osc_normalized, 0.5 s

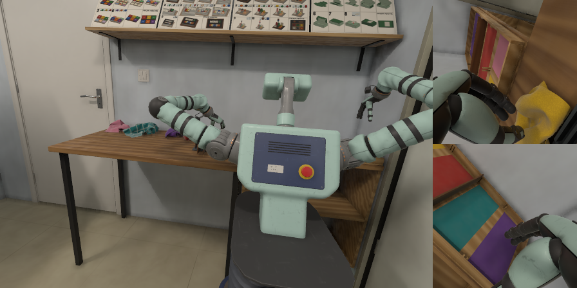R 411 -395 1048, 0 0 -100, 100 0 0, 81, tips 13 -10 103, 18 89 104, 3 89 105. L 542 305 905, 50 1 -87, -2 100 0, 17, tips 12 -25 104, 18 -53 105, 4 -54 105. Base. Camera -661 153 1158, 96 12 -27, 14 -99 6

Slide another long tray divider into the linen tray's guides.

[0.002, -0.001, -0.001, 0.000, 0.000, 0.000, -1.00, 0.000, 0.000, 0.000, 0.000, 0.000, 0.000, 0.000, 0.000, 0.000, -0.034, 0.260, -0.143, 0.000, 0.000, 0.000, 0.58, 0.000, 0.000, 0.000, 0.000, 0.000, 0.000, 0.000, 0.000, 0.000, 0.000, 0.000, 0.000]
